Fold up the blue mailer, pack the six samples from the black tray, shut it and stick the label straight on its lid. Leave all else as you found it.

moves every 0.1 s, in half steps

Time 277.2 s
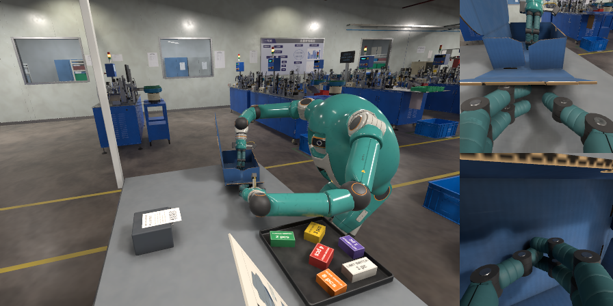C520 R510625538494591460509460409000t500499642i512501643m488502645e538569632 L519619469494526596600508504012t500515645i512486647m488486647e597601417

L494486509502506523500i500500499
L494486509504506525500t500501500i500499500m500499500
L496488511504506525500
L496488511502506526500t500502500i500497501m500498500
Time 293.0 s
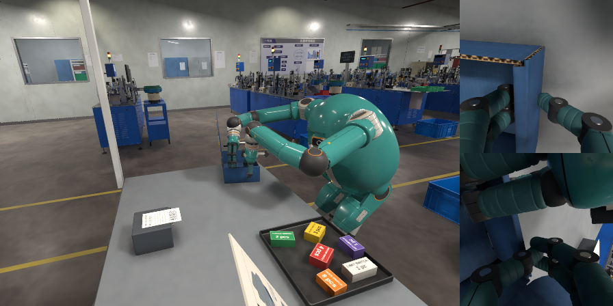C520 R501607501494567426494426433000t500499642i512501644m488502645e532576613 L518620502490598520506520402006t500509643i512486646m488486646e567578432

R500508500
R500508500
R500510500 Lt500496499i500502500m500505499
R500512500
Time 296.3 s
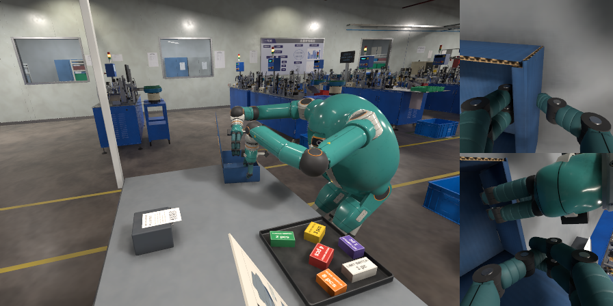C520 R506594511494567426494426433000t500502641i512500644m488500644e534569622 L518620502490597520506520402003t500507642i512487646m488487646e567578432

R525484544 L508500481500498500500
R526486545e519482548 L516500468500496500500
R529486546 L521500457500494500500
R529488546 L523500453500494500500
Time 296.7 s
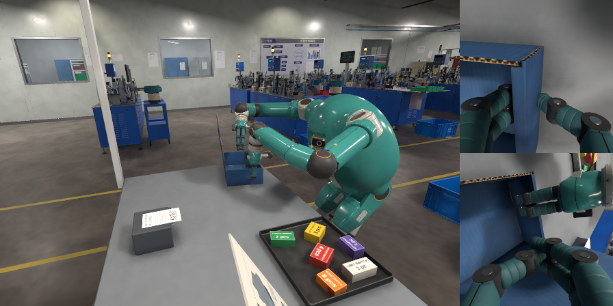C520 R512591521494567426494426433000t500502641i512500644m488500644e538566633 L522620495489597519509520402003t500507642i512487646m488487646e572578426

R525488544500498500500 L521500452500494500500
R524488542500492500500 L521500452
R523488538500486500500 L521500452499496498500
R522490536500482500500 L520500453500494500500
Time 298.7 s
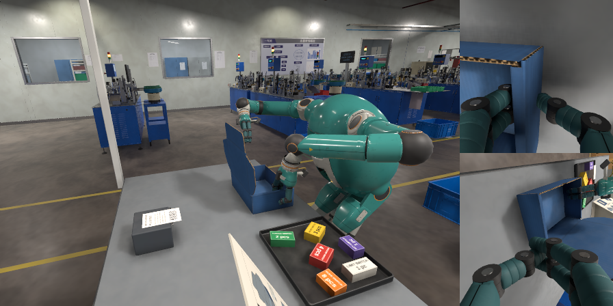C520 R520588535506567426506426434000t500502641i512500644m488500644e546564645 L545620443485597517528521406003t500507642i512487646m488487646e619556399

L511500474
L505500486499498498500
hold
L500500500
hold
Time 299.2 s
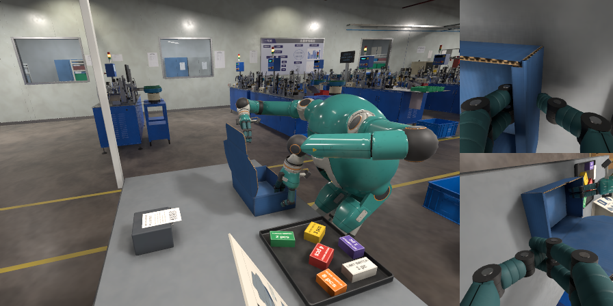C520 R520588535506567426506426433000t500502641i512500644m488500644e546564645 L546620441486598517529520406003t500507642i512487646m488487646e621553399

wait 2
Lt500491496i500508497m500510496
Lt500499500i500501500m500501500
Lt500501500i500499500m500499500
Lt500503500i500497500m500497500
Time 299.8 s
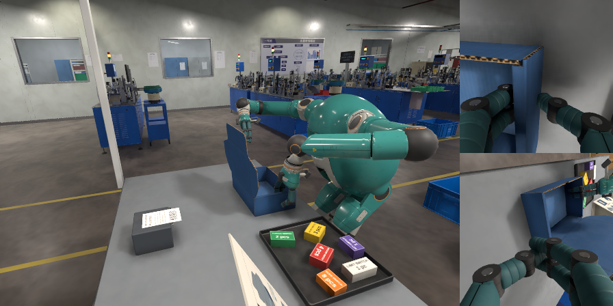C520 R520588535506567426506426433000t500502641i512500644m488500644e546564645 L546620441486598516529520406006t500509643i512485647m488485647e621553399

Lt500503499i500496499m500497499
Lt500510501i500492500m500492500
Lt500515502i500490500m500490500
Li500492500
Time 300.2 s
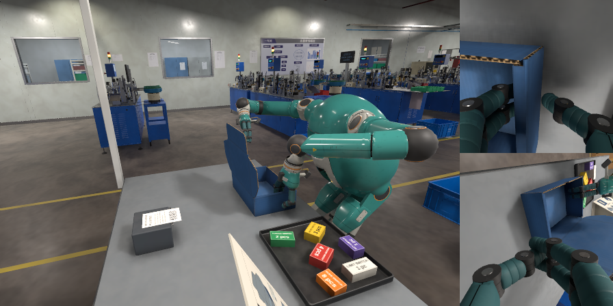C520 R520588535506567426506426433000t500502641i512500644m488500644e546564645 L546620441486598516529520406022t500517643i512478647m488479647e621553399

Lt500509502
hold
hold
Lt500501500
Lt500501500
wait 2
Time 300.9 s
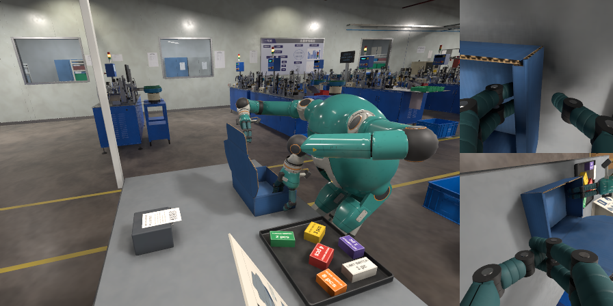C520 R520588535506567426506426433000t500502641i512500644m488500644e546564645 L546620441486598517529520406036t500527645i512474646m488474647e621553399

L500486500t500501500
L502470499t500502500i500499500m500499500
L502450499
L500438497t500504500i500496500m500496500
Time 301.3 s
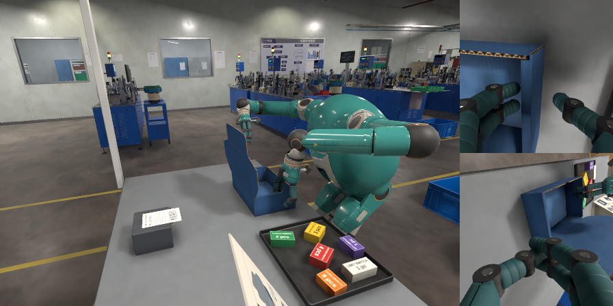C520 R520588535506567426506426433000t500502641i512500644m488500644e546564645 L546614441485598516529520406038t500528645i512473646m488473647e622551400

L499434488
L496440478498504501500t500503500i500496500m500496500
L495462469494514502500t500502500
L493484460488524501500t500503500i500497500m500498500
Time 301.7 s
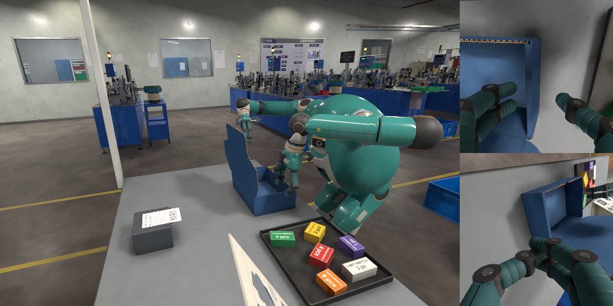C520 R520588535506567426506426434000t500502641i512500644m488500644e546564645 L545602436485598515524518405045t500532645i512469646m488469647e624546400

L491498454483528500500t500502500i500498500m500498500
L487500450481528502500t500503500i500498500m500497500
L485498444482528503500i500498500m500498500
L484498442484528502500
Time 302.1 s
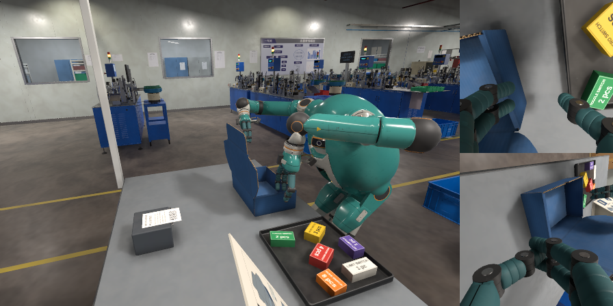C520 R520588535506567426506426433000t500502641i512500644m488500644e546564645 L543601425486599506503506400050t500534645i512467646m488467647e622548400

L486502441488522501500m500499500
L486506441493512500500
L487514440496504501500
L487524440e500502500
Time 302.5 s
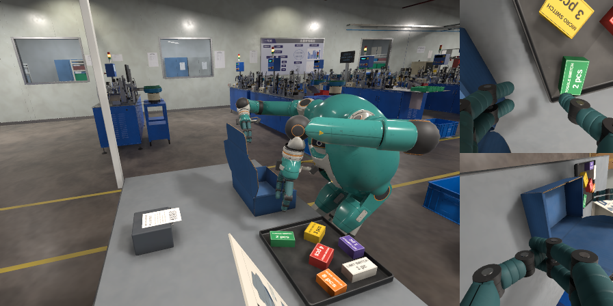C520 R520588535506567426506426433000t500502641i512500644m488500644e546564645 L540602414486599502492501400051t500535645i512466646m488466647e622549400

L488534437
L486536438
L490532450
L494524465
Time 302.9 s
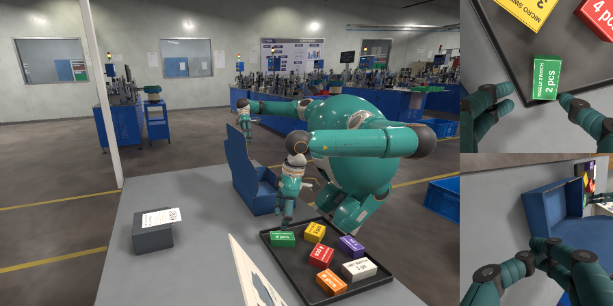C520 R520588535506567426506426433000t500502641i512500644m488500644e546565645 L537609400486599502492501400052t500535645i512466646m488466647e620552400

L497512482
L498504494
hold
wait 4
L501498502
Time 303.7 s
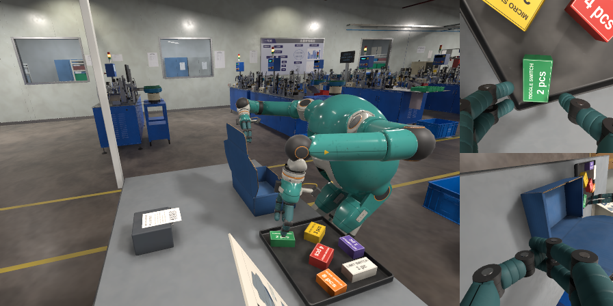C520 R520588535506567426506426433000t500502641i512500644m488500644e546565645 L537611397486599501493500400052t500535645i512466646m488466647e620553400

hold
hold
hold
L497508500
L497516500t500499500m500501500
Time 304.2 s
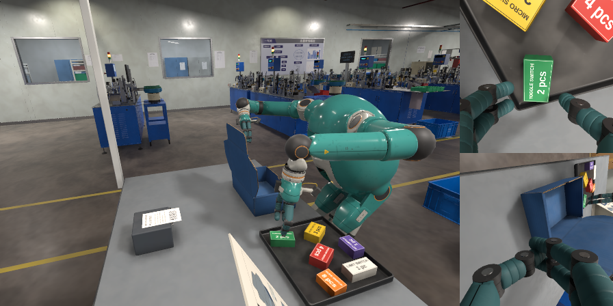C520 R520588535506567426506426433000t500502641i512500644m488500644e546565645 L537611397486599501493500400052t500535645i512466646m488466647e620553400

L497528500t500496500i500503500m500503500
L497534500t500500501i500500501m500501500
L497538500t500496500i500503500m500503500
L497536500t500501500i500501500m500500499
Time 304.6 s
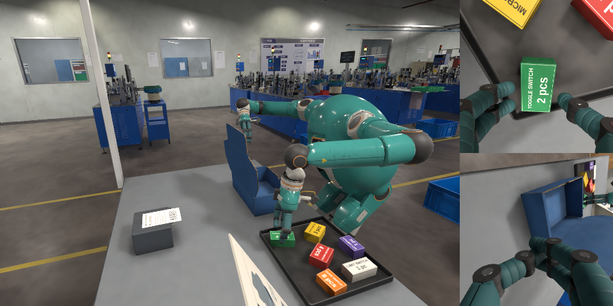C520 R520588535506567426506426433000t500502641i512500644m488500644e546565645 L536618397486599501492500400049t500533646i512467647m488468647e619556399

L500528500i500501500m500500499
L500520500500502500500t500501500i500499500m500499500
hold
L500504500
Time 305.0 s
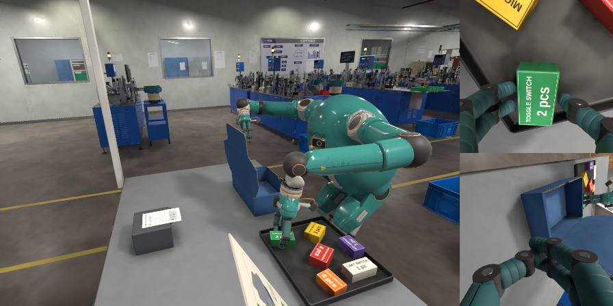C520 R520588535506567426506426433000t500502641i512500644m488500644e546565645 L536623397486599501492500400048t500533646i512468647m488468646e618558399

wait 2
Lt500492500i500509500m500508500
Lt500498500i500501500m500501500
Lt500494499i500504499m500504499
Lt500495500i500505500m500505500
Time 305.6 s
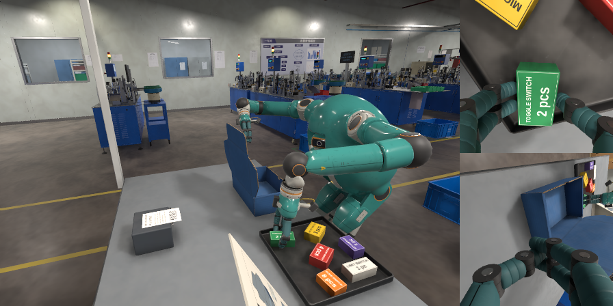C520 R520588535506567426506426433000t500502641i512500644m488500644e546565645 L536623397486599501492500400041t500529645i512471647m488471646e618558399

Li500505500m500505500
Lt500501500i500499500m500500501
Lt500496499i500502499m500502499
Lt500492497i500505498m500505498
Lt500488497i500509498m500508498
hold
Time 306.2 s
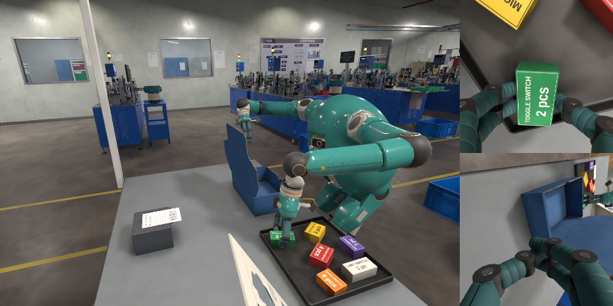C520 R520588535506567426506426433000t500502641i512500644m488500644e546565645 L536623397486599501492500400036t500526645i512473646m488473646e618558399

Lm500508498
L500492500
L500478500
L500460500500498500500
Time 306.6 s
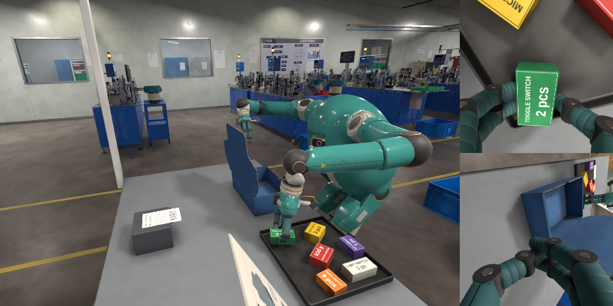C520 R520588535506567426506426433000t500502641i512500644m488500644e546565645 L536620397486599501492500400035t500526645i512473646m488473646e619557399

L502446503500496500500
L508438514500494500500
L517440530500490500500
L519448546500486500500
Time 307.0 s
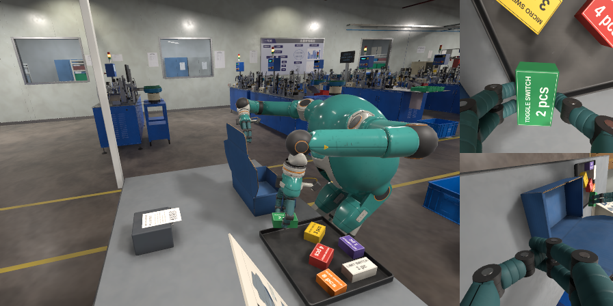C520 R520588535506567426506426433000t500502641i512500644m488500644e546565645 L538607402486599500498500400035t500526645i512473646m488473646e621551400

L512458553500484500500
L505466556500484500500
L499472563502484499500
L494474569502486499500
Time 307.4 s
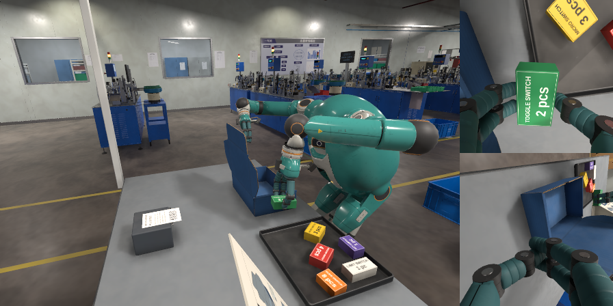C520 R520588535506567426506426433000t500502641i512500644m488500644e546565645 L539600415486599499510500401035t500526645i512473646m488473646e621549400

L488480571500486500500e467514502
L485488571500486500500
L483494568502486499500
L479500566502486499500
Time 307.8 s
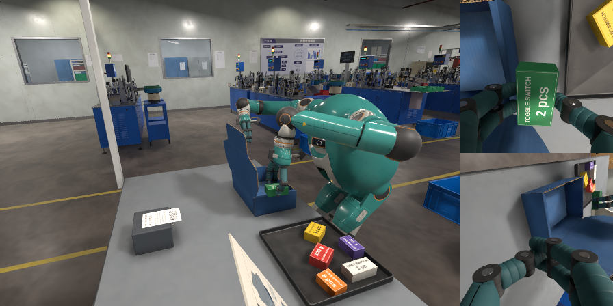C520 R520588535506567426506426433000t500502641i512500644m488500644e546564645 L536598430486599497521500402035t500526645i512473646m488473646e612553401

L473498565500488500500
L471500564500488500500
L469500565500488500500
L469502565500492500500
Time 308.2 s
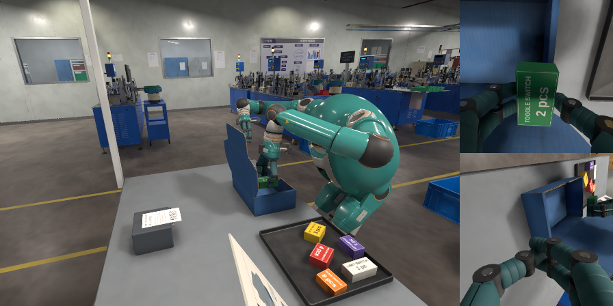C520 R520588535506567426506426433000t500502641i512500644m488500644e546564645 L530598444487599496529500404035t500526645i512473646m488473646e599560405

L469508568
L471518562
L477530550
L485546534
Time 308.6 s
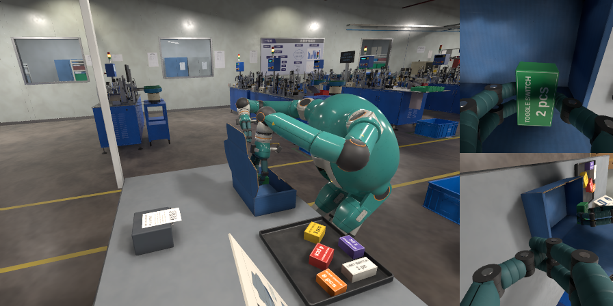C520 R520588535506567426506426433000t500502641i512500644m488500644e546564645 L524603456487599496530500405035t500526645i512473646m488473646e587565411

L493562518
L499572508
L500572503
L498560501e508520497
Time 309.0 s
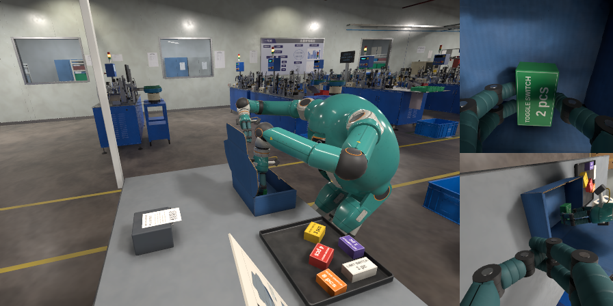C520 R520588535506567426506426433000t500502641i512500644m488500644e546564645 L523618457487599496530500404035t500526645i512473646m488473646e587572412

L500546500
L500526500
L500510500
hold
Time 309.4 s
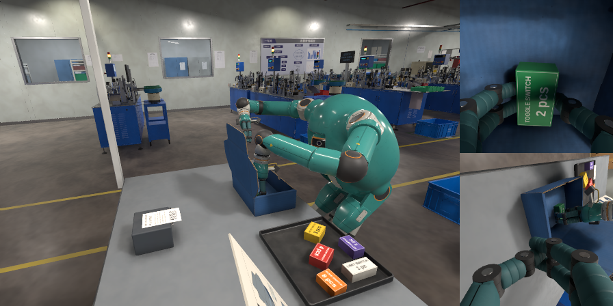C520 R520588535506567426506426433000t500502641i512500644m488500644e546564645 L523623458487599496530500404036t500526645i512473646m488473646e588574412

hold
L500500500t500495498i500504499m500504499
Lt500501500i500501500m500501500
Lt500502500i500498500m500498500
Lt500502500i500497500m500497500
Lt500503500i500496500m500496500
hold
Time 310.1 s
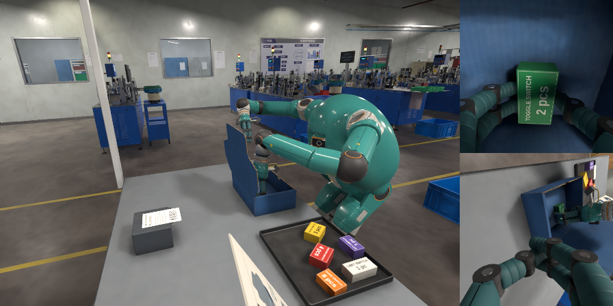C520 R520588535506567426506426433000t500502641i512500644m488500644e546564645 L523623458487599496530500404041t500529645i512471646m488471646e588574412

Lt500503500i500499500m500499500
Li500499500
hold
Lt500501500m500499500
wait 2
L500484500
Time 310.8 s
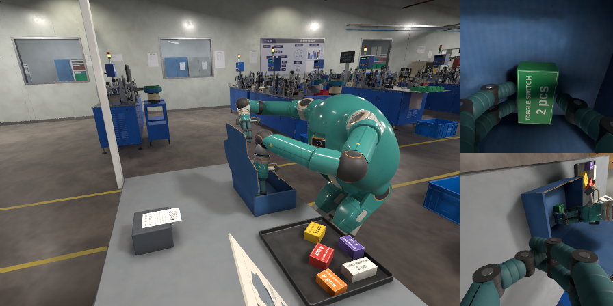C520 R520588535506567426506426433000t500502641i512500644m488500644e546564645 L523623457487599496530500404046t500532645i512469646m488469646e588574412

L502466499
L502442496
L504426495
L507428490500498500500
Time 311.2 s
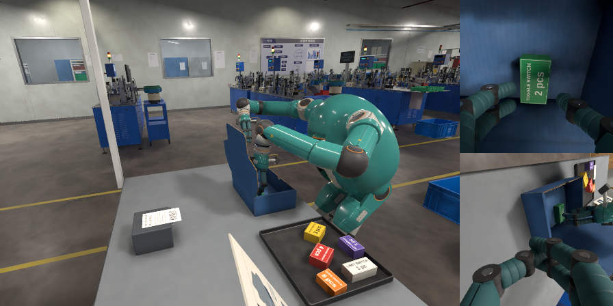C520 R520588535506567426506426433000t500502641i512500644m488500644e546564645 L524611457486599496530500404046t500532645i512469646m488469646e587569412

L514442479500496500500t500501500i500499500
L528458457500492500500
L538472437502490499500m500499500
L542486426502488499500t500501500
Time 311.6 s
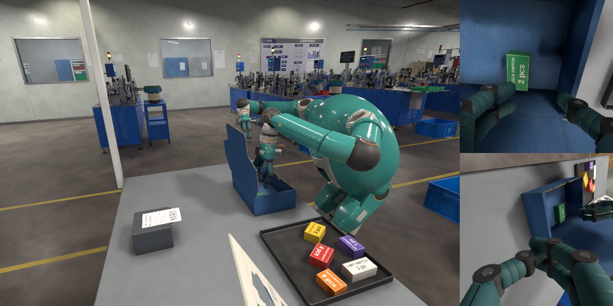C520 R520588535506567426506426434000t500502641i512500644m488500644e546564645 L529601448487599496535500406047t500533645i512468646m488468646e594563407

L541494425499486498500t500502500i500499500m500498500
L537498425499482498500
L534500425500480500500t500502500i500498500m500498500
L533502423500480500500
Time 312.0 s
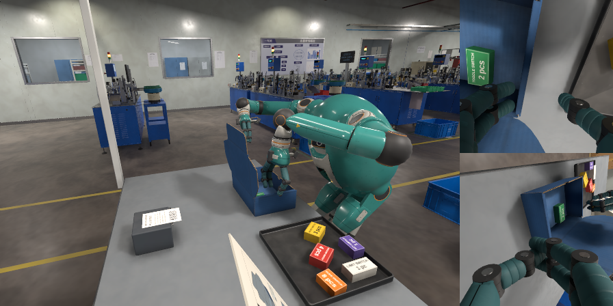C520 R520588535506567426506426434000t500502641i512500644m488500644e546564645 L536601434488599494545500410050t500534645i512468646m488467646e610556401

L533504423500480500500i500498500m500498500
L531502425500480500500t500501500
L529502426499480498500t500502500i500498500
L531504427499480498500
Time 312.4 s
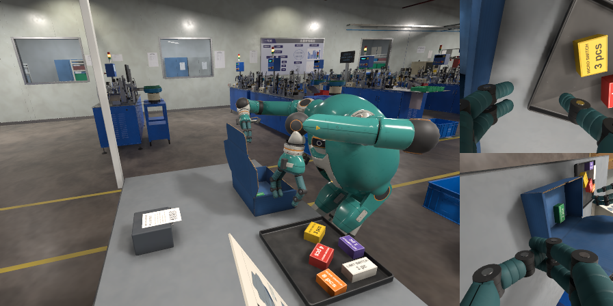C520 R520588535506567426506426434000t500502641i512500644m488500644e546564645 L544601415489599492559500419053t500536645i512466646m488465646e623547400

L531506427500480500500i500498500m500499500
L532510426500482500500
L533514428500484500500t500501500m500498500
L531518427498486501500
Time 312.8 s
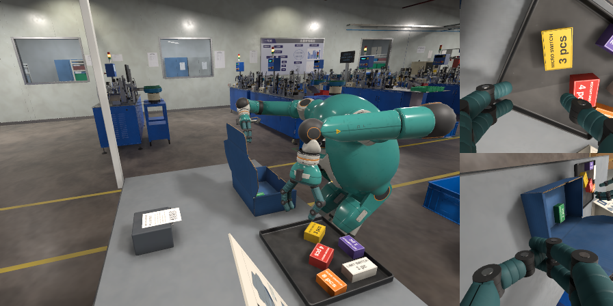C520 R520588535506567426506426434000t500502641i512500644m488500644e546564645 L550603401490599491568500427055t500537645i512464646m488465646e631538402

L531520427498486501500t500502500i500499500
L530524430500486500500t500501500
L530526433500488500500
L524524445500490500500
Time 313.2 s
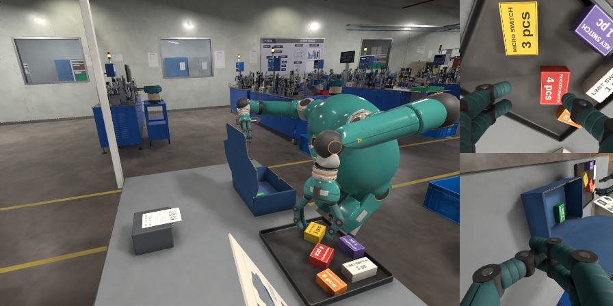C520 R520588535506567426506426434000t500502641i512500644m488500644e546564645 L558608384491599490576500435057t500538645i512464646m488464646e634533404

L517516462500492500500
L507508482
hold
L500500500
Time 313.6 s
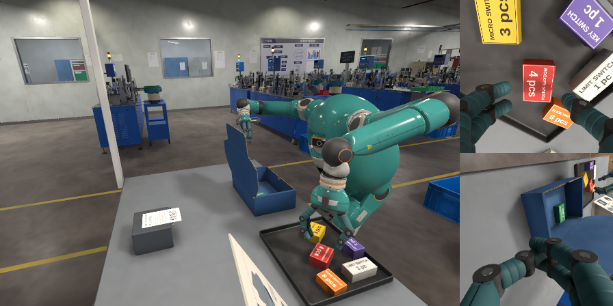C520 R520588535506567426506426433000t500502641i512500644m488500644e546564645 L560611379491599490578500438057t500538645i512464646m488464646e635533404

hold
L500502500
L499508498
L499516496
L498526494499500498500
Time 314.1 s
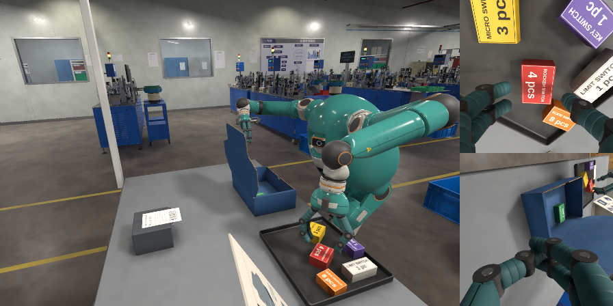C520 R520588535506567426506426433000t500502641i512500644m488500644e546564645 L560613379491599489578500438057t500538645i512464646m488464646e634534404

L498534494
L498536497
L499536498
L500528500
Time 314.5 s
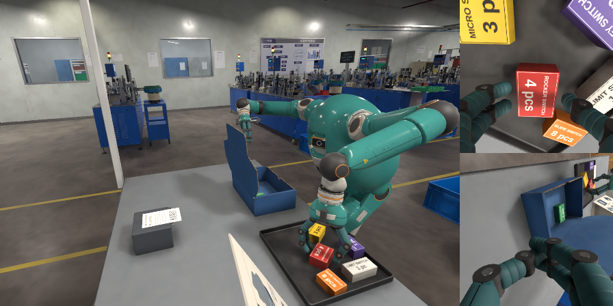C520 R520588535506567426506426433000t500502641i512500644m488500644e546564645 L559621378492599489578499438057t500538645i512464646m488464646e633538402

L500520500
L500510500
hold
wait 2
Lt500492500i500508500m500508500
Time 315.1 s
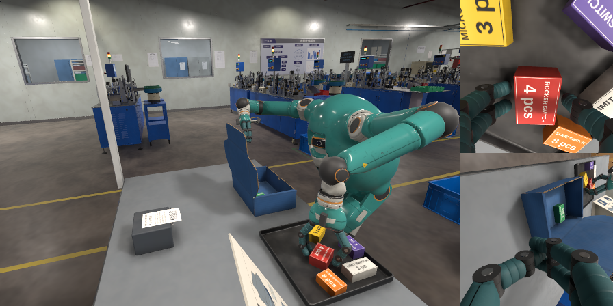C520 R520588535506567426506426433000t500502641i512500644m488500644e546564645 L559623378492599489578500438057t500538645i512464646m488464646e632539402

Lt500498500i500501500m500501500
Lt500495500i500504500m500504500
Lt500495500i500505500m500505500
Lt500495500i500505500m500504500
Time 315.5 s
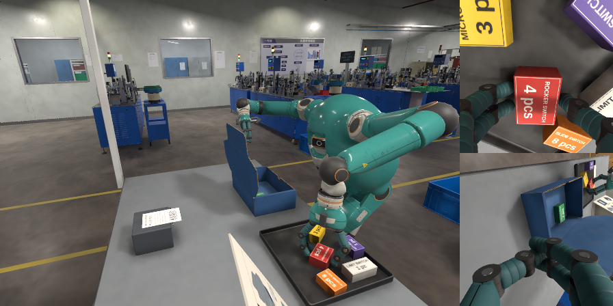C520 R520588535506567426506426433000t500502641i512500644m488500644e546564645 L559623378492599489578499438047t500533645i512468646m488468646e632539402

Lt500495500i500505500m500505500
Lt500501500i500501500m500504500
Lt500497500i500502500m500502500
Lt500492498i500505499m500504499
Lt500487497i500508498m500507498
hold
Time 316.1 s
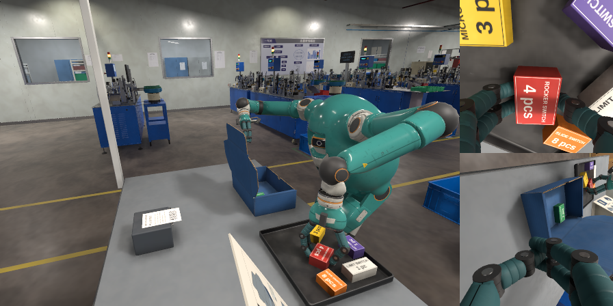C520 R520588535506567426506426433000t500502641i512500644m488500644e546564645 L559622378492599489578499438041t500529645i512471646m488471646e632539402

Li500509498m500509498
hold
hold
L500484500
L500466500
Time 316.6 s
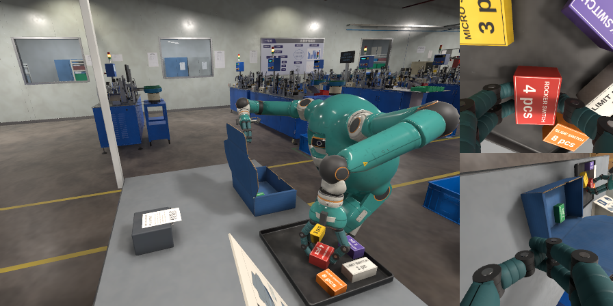C520 R520588535506567426506426433000t500502641i512500644m488500644e546564645 L559620378492599489578499438040t500529645i512471646m488471646e632538402

L498450501500504500500
L497442510500508500500
L487444530500514500500
L477454552500518500500
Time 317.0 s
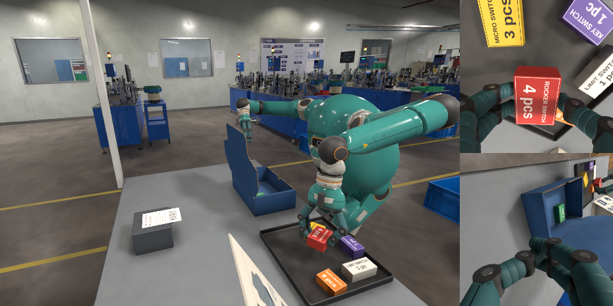C520 R520588535506567426506426433000t500502641i512500644m488500644e546564645 L557609382491599489573499432040t500529645i512471646m488471646e634534403

L469466563500520500500
L470472567500518500500
L473476568500518500500
L475478566500516500500
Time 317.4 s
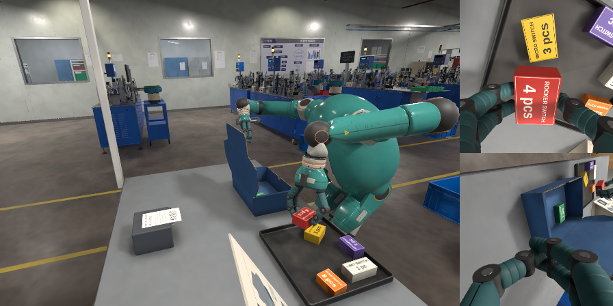C520 R520588535506567426506426433000t500502641i512500644m488500644e546564645 L551603397489599490563499422040t500529645i512471646m488471646e632536403

L473482568502516499500
L473484568502516499500
L473486568501516502500e470530493
L474486569501516502500e464528495
